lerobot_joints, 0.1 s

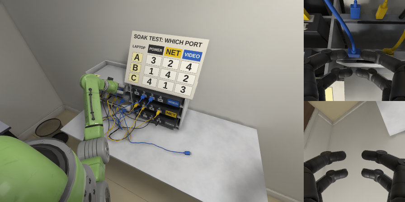R joints 26 -13 81 77 46 -136 -34, 510 -435 1100, 51 -35 -79, 57 82 0, 24, tips 19 -21 130, 18 20 131, -18 20 130, -18 -20 131. L joints 40 11 57 53 60 -95 -96, 647 504 1037, 78 -2 -63, 2 100 0, 22, tips 18 17 130, 18 -21 131, -18 -10 130, -18 10 130. Torso joints 677. Base. Head 25 41. Camera 109 36 1532, 68 32 -66, 42 -91 0
{"right_j1.pos": 26.4, "right_j2.pos": -13.1, "right_j3.pos": 81.1, "right_j4.pos": 77.0, "right_j5.pos": 46.0, "right_j6.pos": -136.4, "right_j7.pos": -33.5, "right_grip.pos": 19, "right_thumb_x.pos": 18.5, "right_thumb_y.pos": -20.6, "right_thumb_z.pos": 130.1, "right_index_x.pos": 18.4, "right_index_y.pos": 19.9, "right_index_z.pos": 130.8, "right_middle_x.pos": -18.4, "right_middle_y.pos": 20.0, "right_middle_z.pos": 130.4, "right_ring_x.pos": -18.4, "right_ring_y.pos": -19.9, "right_ring_z.pos": 130.8, "left_j1.pos": 40.0, "left_j2.pos": 11.3, "left_j3.pos": 57.0, "left_j4.pos": 52.5, "left_j5.pos": 60.2, "left_j6.pos": -95.4, "left_j7.pos": -96.2, "left_grip.pos": 17, "left_thumb_x.pos": 18.2, "left_thumb_y.pos": 16.9, "left_thumb_z.pos": 129.9, "left_index_x.pos": 18.4, "left_index_y.pos": -21.2, "left_index_z.pos": 131.1, "left_middle_x.pos": -18.4, "left_middle_y.pos": -10.3, "left_middle_z.pos": 130.0, "left_ring_x.pos": -18.4, "left_ring_y.pos": 9.9, "left_ring_z.pos": 130.4, "t1.pos": 677.4, "forward.pos": 0.0, "left.pos": 0.0, "turn_left.pos": 0.0, "pan.pos": 24.9, "tilt.pos": 41.3}

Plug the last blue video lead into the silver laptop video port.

{"right_j1.pos": 26.4, "right_j2.pos": -13.2, "right_j3.pos": 81.2, "right_j4.pos": 77.0, "right_j5.pos": 46.0, "right_j6.pos": -136.5, "right_j7.pos": -33.5, "right_grip.pos": 19, "right_thumb_x.pos": 18.5, "right_thumb_y.pos": -20.6, "right_thumb_z.pos": 130.0, "right_index_x.pos": 18.4, "right_index_y.pos": 19.8, "right_index_z.pos": 130.9, "right_middle_x.pos": -18.4, "right_middle_y.pos": 20.4, "right_middle_z.pos": 130.3, "right_ring_x.pos": -18.4, "right_ring_y.pos": -20.0, "right_ring_z.pos": 130.8, "left_j1.pos": 40.7, "left_j2.pos": 9.9, "left_j3.pos": 58.0, "left_j4.pos": 53.5, "left_j5.pos": 61.1, "left_j6.pos": -96.4, "left_j7.pos": -96.0, "left_grip.pos": 21, "left_thumb_x.pos": 18.2, "left_thumb_y.pos": 21.1, "left_thumb_z.pos": 130.0, "left_index_x.pos": 18.4, "left_index_y.pos": -20.6, "left_index_z.pos": 130.1, "left_middle_x.pos": -18.4, "left_middle_y.pos": -16.4, "left_middle_z.pos": 130.7, "left_ring_x.pos": -18.4, "left_ring_y.pos": 16.6, "left_ring_z.pos": 130.8, "t1.pos": 677.4, "forward.pos": -0.2, "left.pos": 0.0, "turn_left.pos": 0.0, "pan.pos": 24.8, "tilt.pos": 41.3}
